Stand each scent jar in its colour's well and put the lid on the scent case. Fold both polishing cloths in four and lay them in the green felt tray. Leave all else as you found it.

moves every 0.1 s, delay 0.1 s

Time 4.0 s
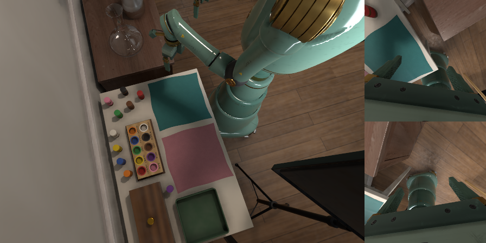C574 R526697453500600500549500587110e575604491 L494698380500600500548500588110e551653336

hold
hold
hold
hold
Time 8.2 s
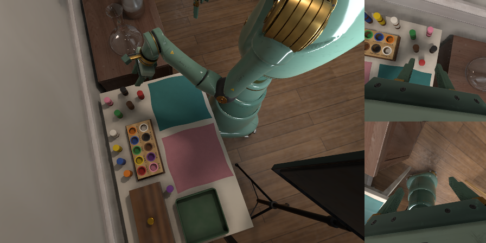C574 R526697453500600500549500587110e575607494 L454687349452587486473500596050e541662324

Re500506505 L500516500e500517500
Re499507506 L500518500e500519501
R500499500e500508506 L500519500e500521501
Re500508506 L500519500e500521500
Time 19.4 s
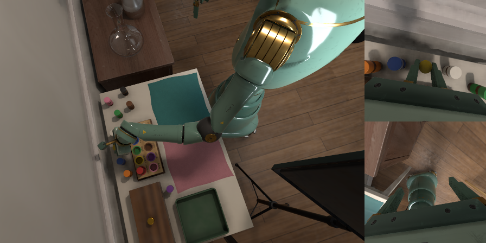C574 R526697453500600500549500587110e574617501 L428721282452587486473500596027e527669290

L501480500
L502472499
L504468497
L513475493
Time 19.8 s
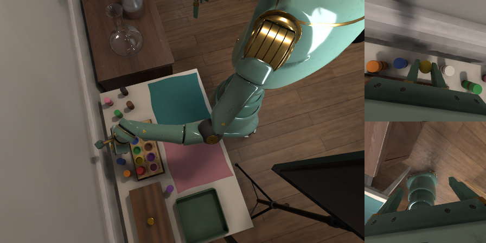C574 R526697453500600500549500587110e574617501 L429710281452587486473500596027e528667287

L523486487
L531495483
L534499481
L535500480
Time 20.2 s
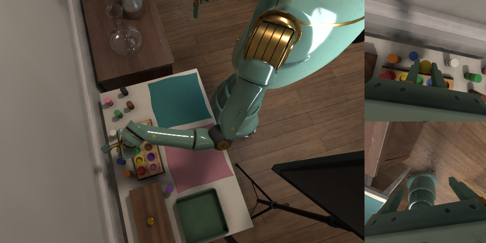C574 R526697453500600500549500587110e574617501 L441706275452587486473500596027e539668281

L534502481
L527506485
L518512490
L508515495
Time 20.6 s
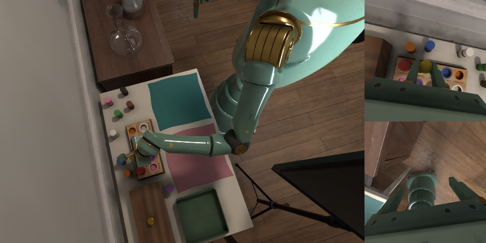C574 R526697453500600500549500587110e574617501 L453709268452587486473500596027e551668279

L503515499
L501508500
hold
L501500500
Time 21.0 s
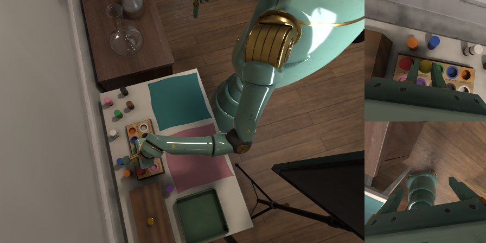C574 R526697453500600500549500587110e574617501 L454713268452587486473500596027e552669280

L500500500
hold
L501501500
L501502500
L501504500
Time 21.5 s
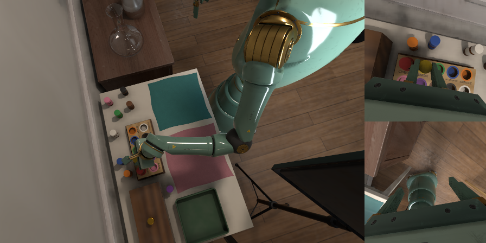C574 R526697453500600500549500587110e574617501 L454714268452587486473500596027e552669280

L501506500
L500507500
L500507500
L501506500
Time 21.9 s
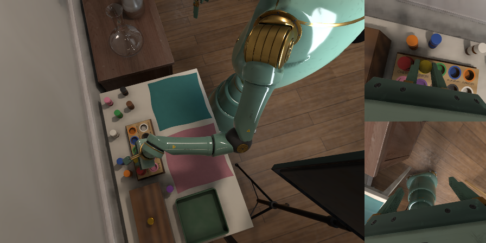C574 R526697453500600500549500587110e574617501 L454717268452587486473500596027e552670281

L501504500
L500502500
hold
hold
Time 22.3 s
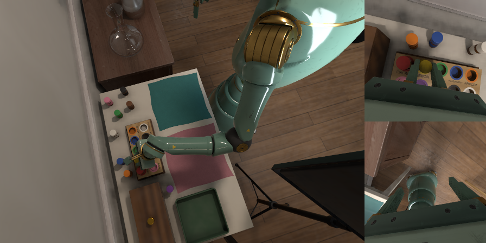C574 R526697453500600500549500587110e574617501 L454718268452587486473500596027e552670281

hold
L501500500500500500515
L501500500500500500508
hold
L500499500
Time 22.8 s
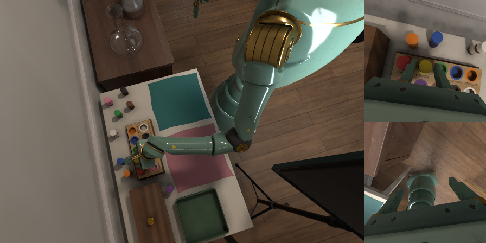C574 R526697453500600500549500587110e574617501 L454718268452587486473500596035e552670281

hold
hold
L500489500e500501501
L500479501e500499499
L496477509500500500504e496498499
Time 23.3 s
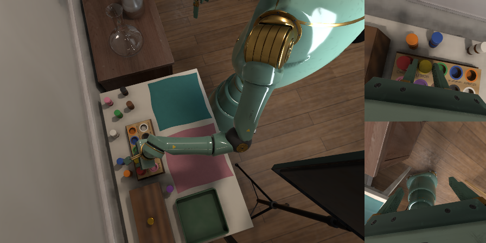C574 R526697453500600500549500587110e574617501 L454715268452587486473500596035e552670281

L491480518500500500503e490500501
L485488529
L481496536
L480499539
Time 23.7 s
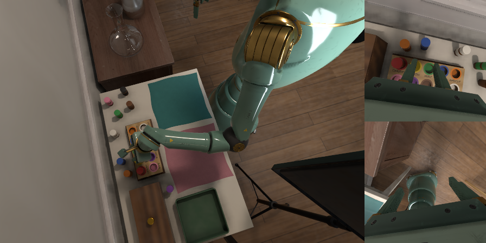C574 R526697453500600500549500587110e574617501 L449708278452587486473500596039e545671284

L481500539
L481500539500500500503
L481500539500500500505
L480500539
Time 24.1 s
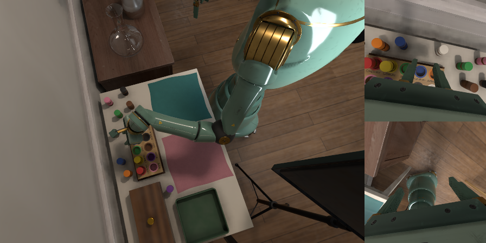C574 R526697453500600500549500587110e574617501 L440709295452587486473501596044e535674292

L480500539
L481499540
L481500539
L482503536
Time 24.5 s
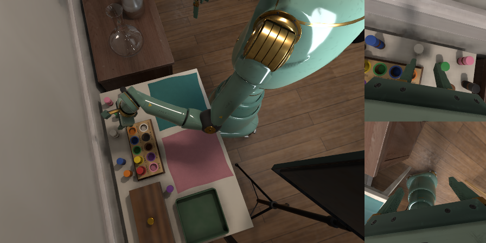C574 R526697453500600500549500587110e574617501 L431709312452587486473501596043e525675304

L485508531500500501505
L491517518
L497525507
L501525501501500500500
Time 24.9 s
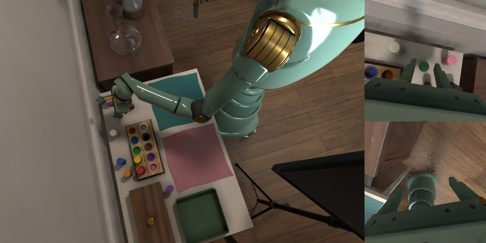C574 R526697453500600500549500587110e574617501 L426714323452587486473501596043e521675310

L501519499501500500505
L501510499
hold
hold
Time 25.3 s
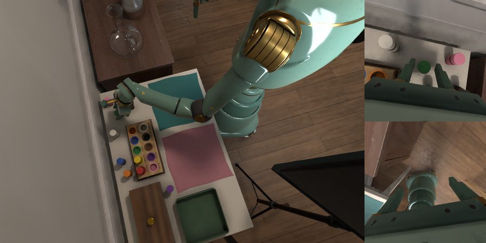C574 R526697453500600500549500587110e574617501 L426721323452587486473500596048e522675310

hold
L500500500500500500472
hold
hold
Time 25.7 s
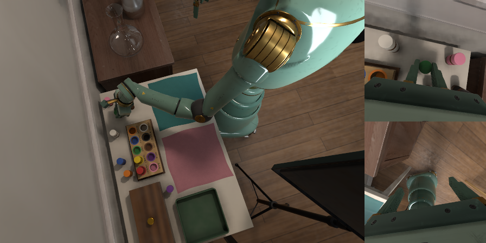C574 R526697453500600500549500587110e574617501 L426721323452587486473500596028e521675310

hold
L501500500500500500491
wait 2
L500490500
L500479499
L501469498
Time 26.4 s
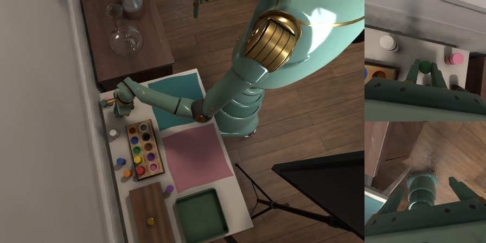C574 R526697453500600500549500587110e574617501 L426717323452587486473500596028e521675310

L504467495
L509476484
L515488472
L519495465
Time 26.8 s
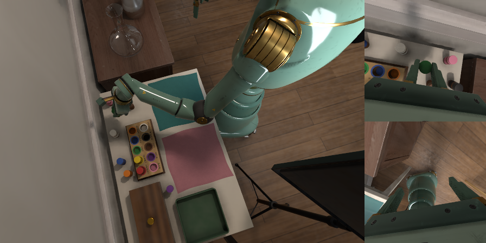C574 R526697453500600500549500587110e574617501 L430707316452587486473500596028e524676306

L520498463e522498472
L520499463
L521500463
L521500463
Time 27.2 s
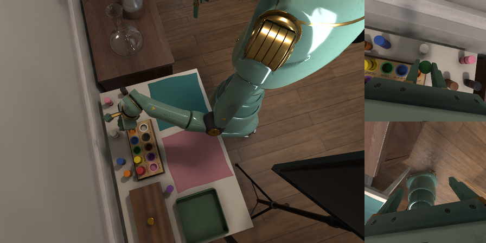C574 R526697453500600500549500587110e574617501 L439707300452587486473500596028e534675294

L521499463
L521499463
L520501465
L515506472
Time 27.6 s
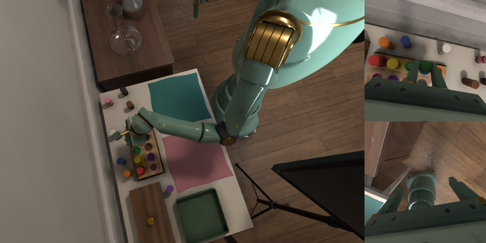C574 R526697453500600500549500587110e574617501 L448707284452587487473500596028e545673286

L510511481
L505515491
L502515497
L501509500
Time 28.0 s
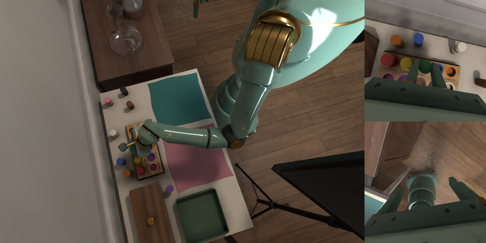C574 R526697453500600500549500587110e574617501 L450713279452587486472500596028e548672285

hold
hold
hold
L500500500
L500502500
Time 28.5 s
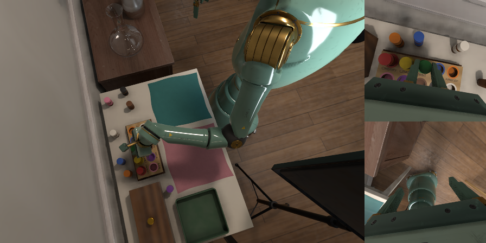C574 R526697453500600500549500587110e574617501 L450714279452587486472500596028e549673285

L500504501
L501505501
L501506500
L500507499
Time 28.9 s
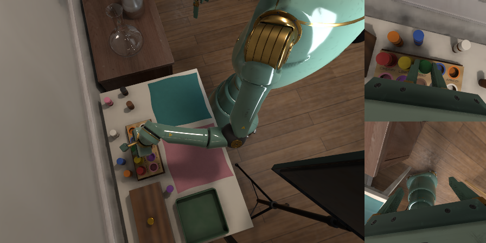C574 R526697453500600500549500587110e574617501 L450716279452587486472500596028e549673286

L500506500
L500504500
L500502500
hold
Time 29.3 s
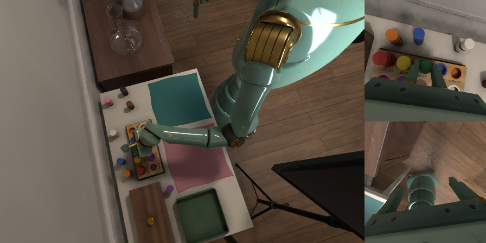C574 R526697453500600500549500587110e574617501 L450718279452587486472500596028e549673286

hold
L501500500500500500514
L501500500500500500508
hold
hold
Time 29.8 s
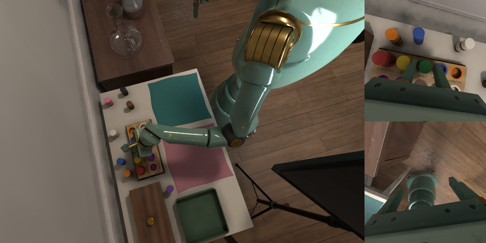C574 R526697453500600500549500587110e574617501 L450718279452587486472500596036e549673286

hold
hold
L500489500
L499479499500500500505
L494475496
